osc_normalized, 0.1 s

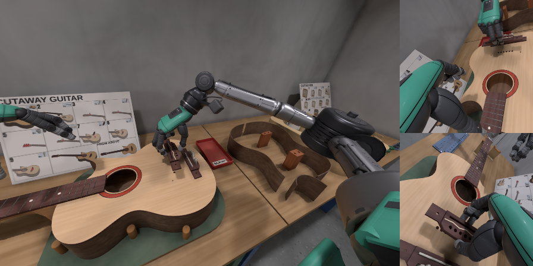R 469 -127 1030, 0 1 -100, 6 100 1, 34, tips 15 22 124, 24 71 125, 6 72 125, -10 42 57, -22 42 52. L 483 155 1102, -6 -27 -96, -53 82 -20, 96, tips 15 12 123, 21 -106 124, 4 -106 125, -13 -107 122, -28 -104 102. Base. Camera 144 -41 1306, 74 -41 -53, -45 -89 6

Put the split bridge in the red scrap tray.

[0.042, -0.117, 0.001, 0.000, 0.000, 0.000, 0.60, 0.000, 0.000, 0.000, 0.000, 0.000, 0.000, 0.000, 0.000, 0.000, -0.006, 0.009, -0.007, 0.000, 0.000, 0.000, 0.000, 0.000, 0.000, 0.000, 0.000, 0.000, -1.00, 0.000, 0.000, 0.000, 0.000, 0.000, 0.000, 0.000, 0.000, 0.000, 0.000, 0.000, 0.000, 0.000, 0.000, 0.000, 0.000, 0.000, 0.000]
